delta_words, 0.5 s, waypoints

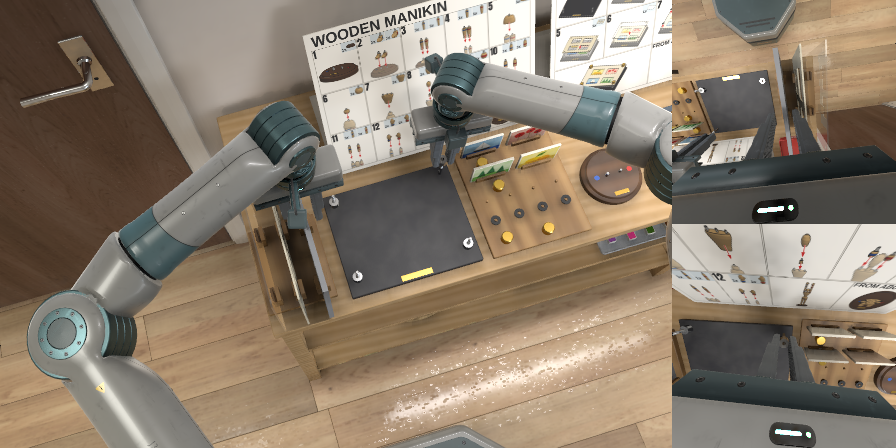R 142 1158 562, 0 100 0, 98 0 20, 17. L -100 999 390, 0 100 0, -96 0 -29, 32. Base. Camera 1233, -5 94 35, 100 5 0

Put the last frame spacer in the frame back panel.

R down 15 near 2 tipaway 0 close 17 L right 0 B500500500
